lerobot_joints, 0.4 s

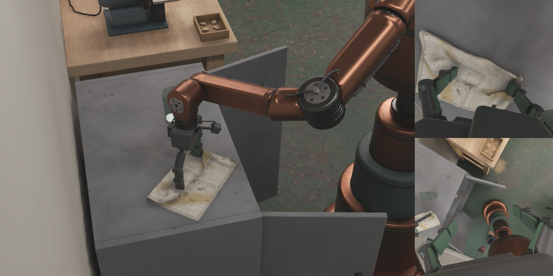R joints 102 25 -66 70 -80 102 -112, 501 94 1326, 0 0 -100, 0 -100 0, 138. L joints 10 64 -15 81 65 -82 14, 443 665 905, 0 1 -100, 22 -98 -1, 131. Torso joints 572. Camera -309 1710 2177, 41 -62 -67, -85 -53 -3
{"right_j1.pos": 102.4, "right_j2.pos": 24.6, "right_j3.pos": -66.1, "right_j4.pos": 69.8, "right_j5.pos": -79.7, "right_j6.pos": 101.9, "right_j7.pos": -111.8, "right_grip.pos": 100, "left_j1.pos": 9.8, "left_j2.pos": 63.9, "left_j3.pos": -15.0, "left_j4.pos": 81.5, "left_j5.pos": 64.8, "left_j6.pos": -81.7, "left_j7.pos": 14.3, "left_grip.pos": 95, "t1.pos": 572.4}

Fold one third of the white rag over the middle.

{"right_j1.pos": 102.5, "right_j2.pos": 24.5, "right_j3.pos": -66.1, "right_j4.pos": 69.6, "right_j5.pos": -79.7, "right_j6.pos": 101.9, "right_j7.pos": -111.8, "right_grip.pos": 100, "left_j1.pos": 10.0, "left_j2.pos": 61.9, "left_j3.pos": -13.2, "left_j4.pos": 80.3, "left_j5.pos": 62.6, "left_j6.pos": -83.3, "left_j7.pos": 30.7, "left_grip.pos": 95, "t1.pos": 572.3}
